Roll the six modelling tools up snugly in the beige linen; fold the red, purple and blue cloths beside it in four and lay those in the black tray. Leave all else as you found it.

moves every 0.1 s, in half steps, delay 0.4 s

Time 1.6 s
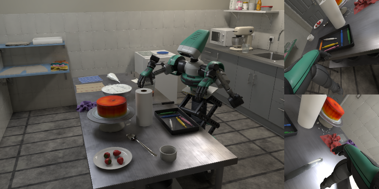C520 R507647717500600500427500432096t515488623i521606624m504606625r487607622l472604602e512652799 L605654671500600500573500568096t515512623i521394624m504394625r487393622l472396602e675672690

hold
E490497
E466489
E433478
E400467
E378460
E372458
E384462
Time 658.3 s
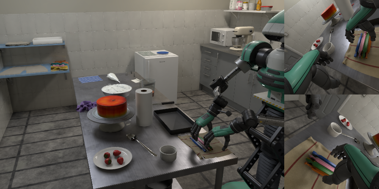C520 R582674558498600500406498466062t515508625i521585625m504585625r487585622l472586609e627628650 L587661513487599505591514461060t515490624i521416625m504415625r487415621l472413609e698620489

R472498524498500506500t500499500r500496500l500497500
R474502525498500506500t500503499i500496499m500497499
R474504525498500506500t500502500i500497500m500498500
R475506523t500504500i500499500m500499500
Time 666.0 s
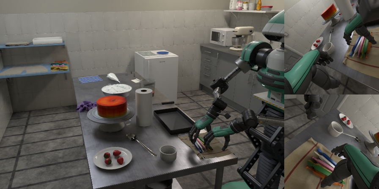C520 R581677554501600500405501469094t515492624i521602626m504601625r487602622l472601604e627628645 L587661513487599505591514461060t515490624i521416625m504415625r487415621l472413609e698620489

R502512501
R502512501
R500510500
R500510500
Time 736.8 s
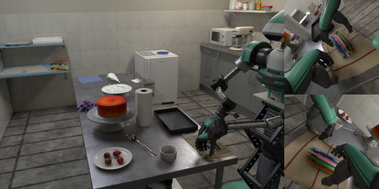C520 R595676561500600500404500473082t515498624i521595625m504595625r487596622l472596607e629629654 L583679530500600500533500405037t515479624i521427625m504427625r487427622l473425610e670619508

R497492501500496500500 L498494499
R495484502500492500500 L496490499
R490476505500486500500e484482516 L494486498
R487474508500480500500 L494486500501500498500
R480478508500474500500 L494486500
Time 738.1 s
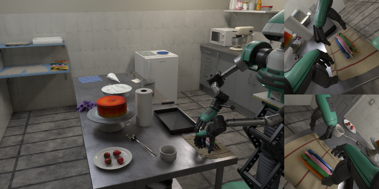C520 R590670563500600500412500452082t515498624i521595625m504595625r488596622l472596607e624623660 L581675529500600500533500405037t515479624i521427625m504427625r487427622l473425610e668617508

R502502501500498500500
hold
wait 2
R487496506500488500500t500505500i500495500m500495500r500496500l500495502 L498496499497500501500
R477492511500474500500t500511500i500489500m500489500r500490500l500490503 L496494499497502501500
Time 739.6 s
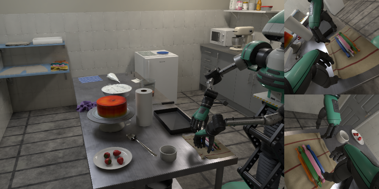C520 R580669568500600501440501420041t515519625i521573626m504576625r488575622l472576609e621616668 L580673528500600499531499405037t515479624i521427625m504427625r487427622l473425610e666615509

R473496512498466499500t500504500i500499500 L497496497
R475502512500464500500t499500500i500502500 L496500499500502500500
R475504510500464500500i500501501 L494500498
R477506511500466500500t500499500 L494500498500502500500
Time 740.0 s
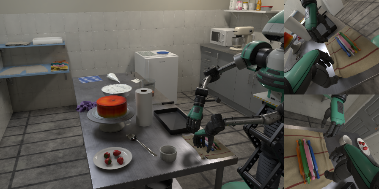C520 R575669570500600501458501409036t515521624i521571625m504573625r488573622l472575609e618612668 L579673528500600499530499405037t515479624i521427625m504427625r487427622l473425610e664614509

R477508511500466500500 L495500496500502500500
R479510512500464500500 L494498498500502500500
R478510514499464502500 L494498498
R476508513499466502500 L496498499500502500500
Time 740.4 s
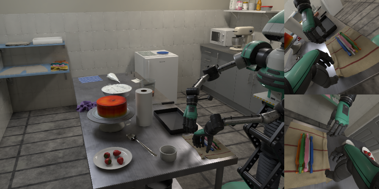C520 R570669572500600500482500402036t515522624i521572625m504572625r488573622l472575609e617611665 L578673527500600500529500404037t515479624i521427625m504427625r487427622l473425610e663612511

R477506511500466500500 L496500499
R483506507500472500500 L496498499500502500500
R488506504500480500500
L498498499
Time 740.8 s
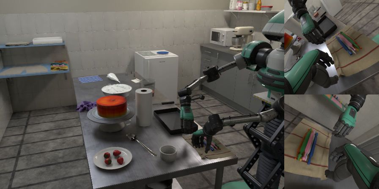C520 R565671575500600500508500400036t515521624i521572626m504572625r488573622l472575609e616611658 L577673527500600500528500404037t515479624i521427625m504427625r487427622l473425610e661611512

R497500501502496501500 L500500500
hold
hold
R501506498499500504500t500502500i500497500m500497500r500498500l500497500 L501506503499500504500t500499500i500502500m500502500r500502500l500502500
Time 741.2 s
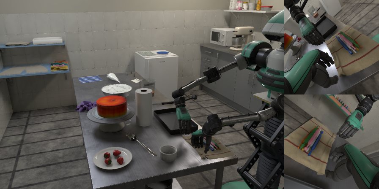C520 R561673576500600499525499403036t515521624i521572626m504572625r488573622l472575609e615610651 L576672527500600500527500404037t515479624i521427625m504427625r487427622l473425610e659610513

R503512497496498505500t500504499i500496499m500499499 L500514506500498506500i499500500m500500501l500503500
R506522496495496507500t500502500i500498500m500498500 L500524511499498508500t501494499i500502500m500501500
R506526494495496509500 L500528513500496511500t500501500i500499500
R505528493495496509500 L500530513500496511500t500497500i500502500m500502500
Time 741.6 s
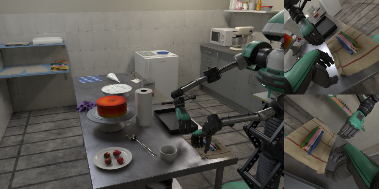C520 R561673576499600500526500404035t515522624i521572626m504572625r488572622l472575609e615610650 L576673527499600499527500404036t515479624i521428625m504427625r487428622l473425610e660610513

R503524497495498507500 L499524510501498509500t500501501
R501520498 L498518506t500498500i500501500m499500500
R500516500 L499514502t500494499i500503500m500502500r500505500l500504500
R500512500 L499510502t500499500i500499500m500501500r500503500l500502500
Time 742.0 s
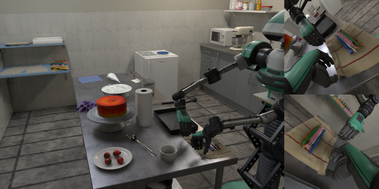C520 R562677575494600497529498404031t515524624i521570626m504570625r488571622l472572609e616613651 L576678529493600499529501404033t515477624i521428625m504428625r487429622l472428610e664615512

R500508500 L500508500t500496500i500502500m500502500r500504500l500504500
Lt500497500i500502500m500502500r500503500l500503500
Lt500497500i500502500
Lt500499500r500503500l500503500
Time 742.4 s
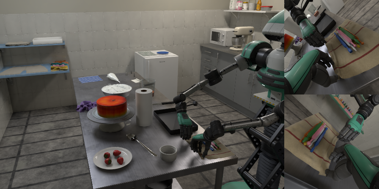C520 R562682574492600495529498404031t515524624i521570626m504570625r488571622l472572609e617614650 L575682530490600500529502404028t515473624i521431625m504430625r487432622l472430610e664617513

Li500501500m500501500
Lt500501500m500501500r500502500l500502500
hold
Lm500501500r500501500l500501500
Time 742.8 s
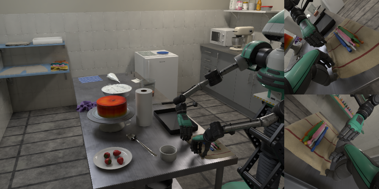C520 R562682574492600495529498404031t515524624i521570626m504570625r488571622l472572609e617614650 L575682530490600500529502404023t515471624i521432625m504432625r487436622l472434610e663616514

R500498500
hold
Lt500501500
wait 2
L502502501
R500502500 L500504500
R500506500 L500506500i500499500
R500508500 L499506502
R500506500 L500506500
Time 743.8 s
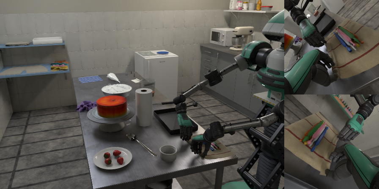C520 R562682574492600495529498404031t515524624i521570626m504570625r488571622l472572609e617614650 L575683530490600500529502404024t515472624i521433625m504434625r487438622l472436610e664617514

R500508500 L500508500
hold
hold
hold
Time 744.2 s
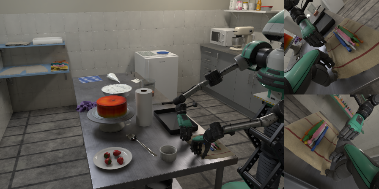C520 R562683574492600495529498404031t515524624i521570626m504570625r488571622l472572609e617615649 L575683530490600500529502404024t515472624i521432625m504434625r487438622l472436610e663616514

Ri500500499
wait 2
R500506500498500499500
Ri500500501
hold
Rt500504500i500496500m500495500r500494500l500495500 Lt501496500i500502500m500501500
R501508498501498498500i500494500 L499506502501498498500t501492499i500504500m500502500
